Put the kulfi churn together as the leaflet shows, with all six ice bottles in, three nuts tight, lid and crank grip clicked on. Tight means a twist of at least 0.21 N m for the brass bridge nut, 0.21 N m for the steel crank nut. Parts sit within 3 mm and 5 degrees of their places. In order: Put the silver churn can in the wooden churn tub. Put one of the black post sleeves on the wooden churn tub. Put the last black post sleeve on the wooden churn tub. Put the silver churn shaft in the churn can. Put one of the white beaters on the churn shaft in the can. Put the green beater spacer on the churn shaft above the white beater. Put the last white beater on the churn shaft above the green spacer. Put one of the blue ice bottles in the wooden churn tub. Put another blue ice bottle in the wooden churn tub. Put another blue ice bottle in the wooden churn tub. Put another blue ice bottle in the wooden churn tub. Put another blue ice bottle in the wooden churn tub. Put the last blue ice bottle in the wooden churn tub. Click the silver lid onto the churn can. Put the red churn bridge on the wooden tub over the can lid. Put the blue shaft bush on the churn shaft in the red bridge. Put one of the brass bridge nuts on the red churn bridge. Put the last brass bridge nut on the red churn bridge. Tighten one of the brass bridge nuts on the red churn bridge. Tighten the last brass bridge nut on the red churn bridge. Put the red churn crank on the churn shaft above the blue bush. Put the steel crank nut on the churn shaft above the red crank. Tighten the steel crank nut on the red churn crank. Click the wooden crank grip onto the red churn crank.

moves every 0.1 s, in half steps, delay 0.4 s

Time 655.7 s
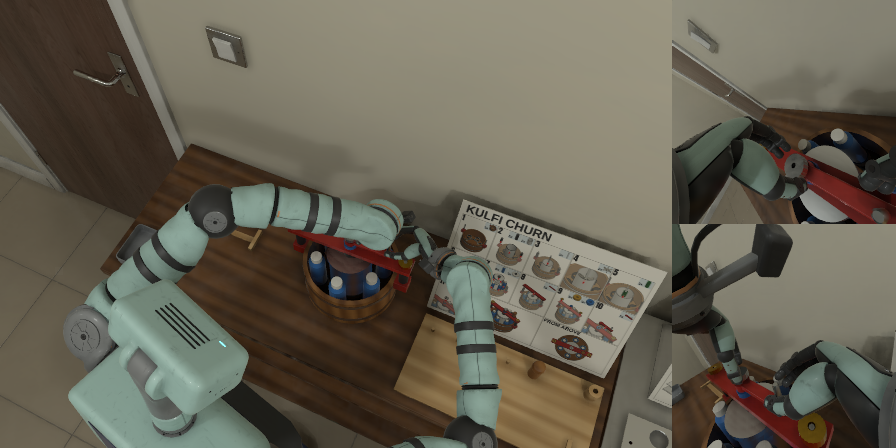C560 R515779399415552511513499599021t513523604i518555605m503557605e545771298 L495779406498600498562500422038t513486604i518436605m503435605e438712381

Rt500501500i500499500m500498500
Rt500504500i500496500m500495500
Rm500495500
Rt500503500i500496500m500495500
Rt500503500i500496500m500495500
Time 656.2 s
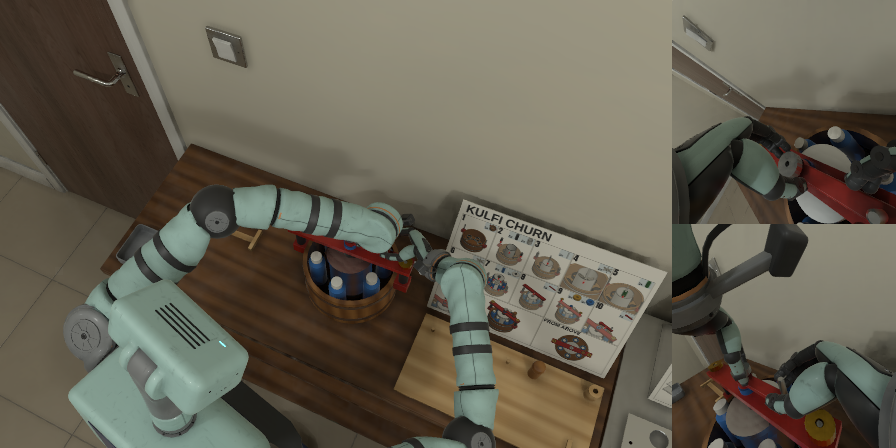C560 R513781399415552511513499599019t513524604i518555605m503555605e545772298 L495781406498600498562500422038t513486604i518436605m503435605e438713381

Rt500503500i500496500
Rt500503500
Rm500499499
Rt501510497i499494498m500496498
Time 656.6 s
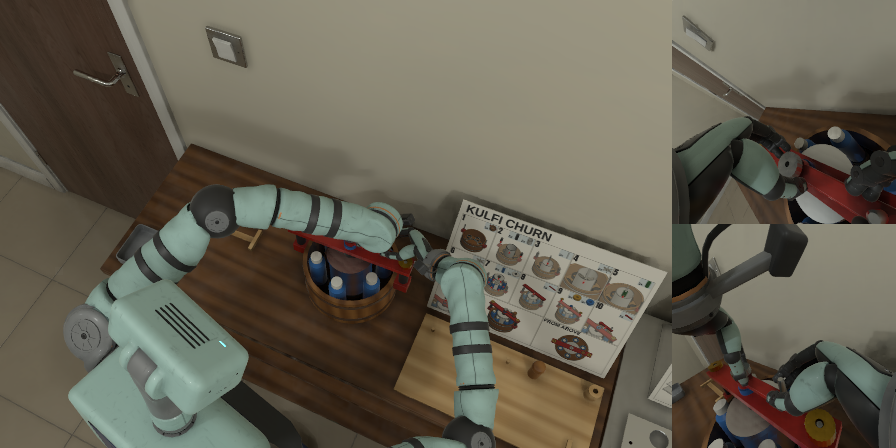C560 R513781399415552511513499599009t513528604i518550605m503550605e545772298 L495781406498600498562500422038t513486604i518436605m503435605e438713381

Rt499500500i499500500m500499500
R496498499t500506498i500497499m500498500
Rt501508497i500495498m500496498
R498498499
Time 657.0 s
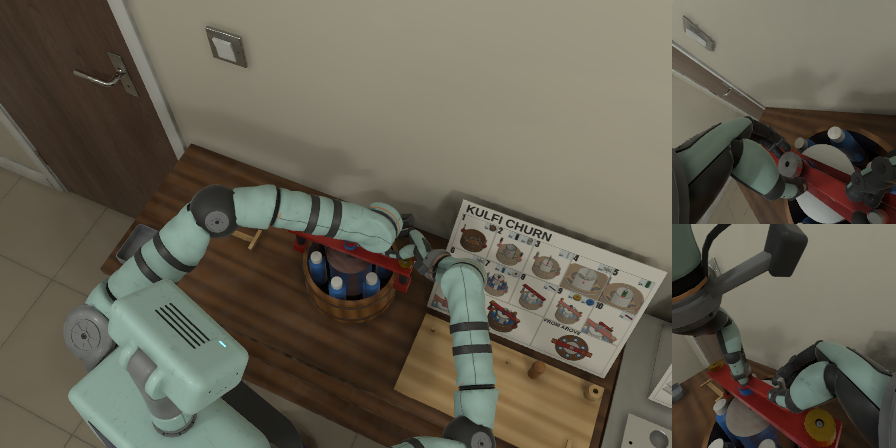C560 R513781399415552511513499599003t513531604i518547605m503546605e545772298 L495781406498600498562500422038t513486604i518436605m503435605e438713381

R497498497500502500500
R497498497m500497499
R499500496500502500500t501505498
hold
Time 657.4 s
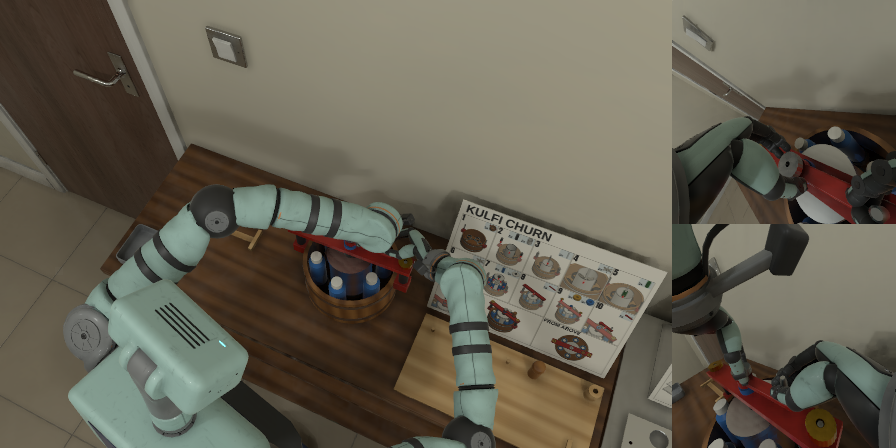C560 R513781399415552511513499599000t513536603i517544604m503545605e545772298 L495781406498600498562500422038t513486604i518436605m503435605e438713381

Rt501506498
L498498499
Rt500505498i500497499
hold
